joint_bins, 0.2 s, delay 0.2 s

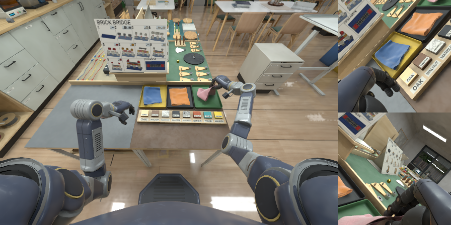R joints 21 43 5 54 57 -60 -68, 701 -291 119, 46 25 -85, 75 41 52, 0, tips 14 35 126, 25 49 125, 4 50 127, -10 43 56, -22 42 51. L joints 46 19 -39 122 25 -100 -10, 429 215 146, 0 0 -100, -96 29 0, 50, tips 15 -14 124, 24 -80 126, 7 -80 126, -10 -41 66, -22 -39 59. Torso joints 533. Base. Head 0 54. Camera 106 0 644, 58 0 -81, 0 -100 0

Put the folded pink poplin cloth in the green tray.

131 119 133 131 138 127 115 0 128 128 128 128 128 128 128 128 128 128 128 128 128 128 128 128 128 128 128 128 128 128 134 128 128 128 128 128 128 128 128 128 128 128 128 128 128 128 128 128 128 128 128 128
